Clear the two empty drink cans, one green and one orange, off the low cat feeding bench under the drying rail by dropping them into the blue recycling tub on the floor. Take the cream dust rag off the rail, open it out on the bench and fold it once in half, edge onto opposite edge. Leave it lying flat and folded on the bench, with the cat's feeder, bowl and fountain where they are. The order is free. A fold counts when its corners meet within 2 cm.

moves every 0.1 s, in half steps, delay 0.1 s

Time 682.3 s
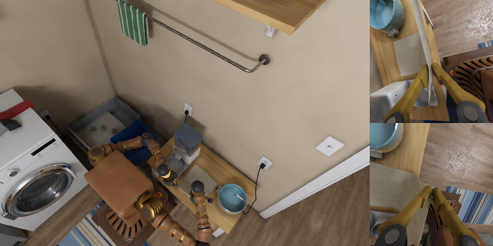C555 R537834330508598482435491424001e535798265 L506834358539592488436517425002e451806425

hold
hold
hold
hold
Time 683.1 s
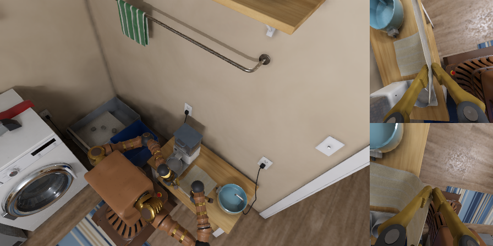C555 R537834330508598482435491424001e535798265 L506834358539592488436517425002e451806425

hold
R498496499 L500498500501500498500
R503488505506498495500 L503488505504500493500
R510482516511498491500 L510480514509500486500
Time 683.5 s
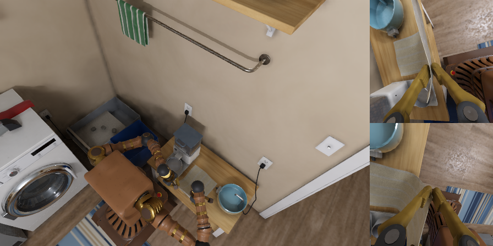C555 R537834330508598482435491424001e535798265 L506834358539591488436518425002e451806425

R528494538514500488500 L529492534514500483500
R546516559514500488500 L549514557516500484500
R559538573512500489500 L562536574515500486500
R564550575509500490500 L566548577515500486500
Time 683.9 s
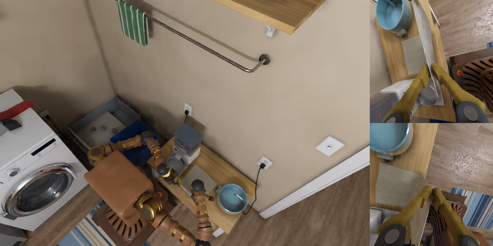C555 R541834335513599489435500424001e537796266 L510833363546589494438527426002e450804428

R561560572509500492500 L562560574515500486500
R558568569 L558568569515500486500e480542523
R555574566e535474576 L555576566515500486500
R553576563505498497500 L551578563515500486500
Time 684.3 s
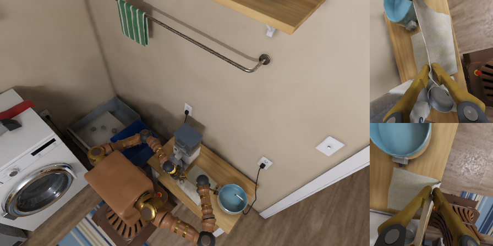C555 R552843348517598493435506424001e541789274 L521843376552585501440538429002e447807432

R547576557 L546576559514500488500
R542568551 L541568551512500489500
R533556540 L533556540509500492500
R528546532 L526546531508500494500
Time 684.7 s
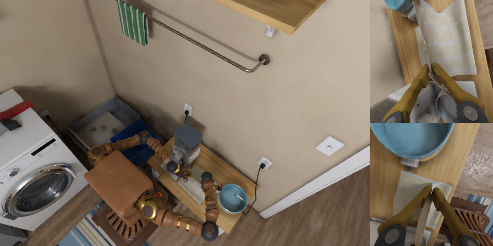C555 R560856358518598494436507424001e545787285 L530856386558581508443548433002e445813434

R523540526 L521540528506500495500
R521538526 L519538525506500495500
R520538523501500498500 L519538525504500495500
R520538523 L520540523504500495500
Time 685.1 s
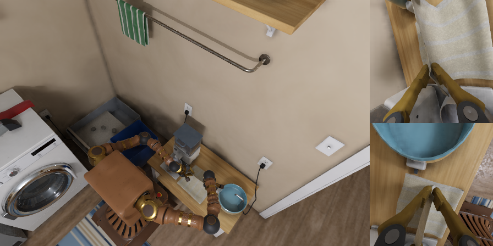C555 R565863363518598494436507424001e547787292 L534862391560579511445551434002e444816434

R520538523 L519538525503500497500
R520538523e512518556 L520538523505500497500
R518538523 L518538523505500497500
R518538523 L518538523506500495500
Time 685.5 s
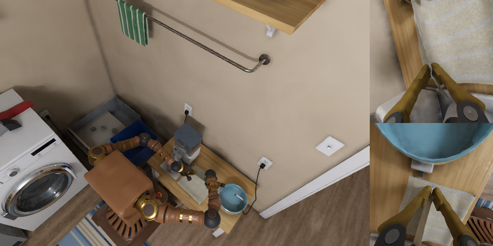C555 R569870368518598494436508424001e549788299 L538870396562577513446554436002e444819433

R518536523 L518538523
R518532523 L516534522503502497500
R512522514 L510524514
hold
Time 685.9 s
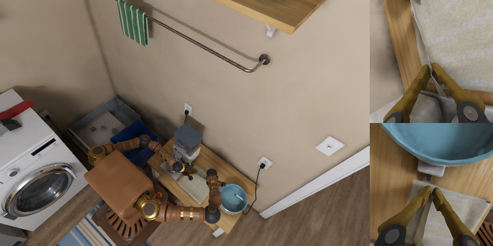C555 R572877372518598494436508424001e550790305 L541877400563576515447557437002e444822431

L500502500501500498500
hold
hold
hold
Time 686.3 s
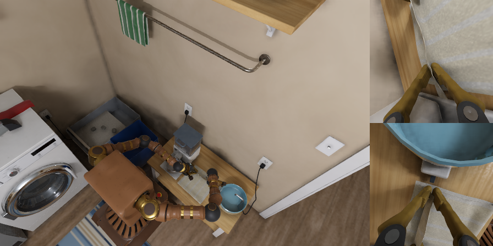C555 R573878373519598495436508424001e550791307 L542879401564575515447557437002e443823431

hold
hold
hold
hold
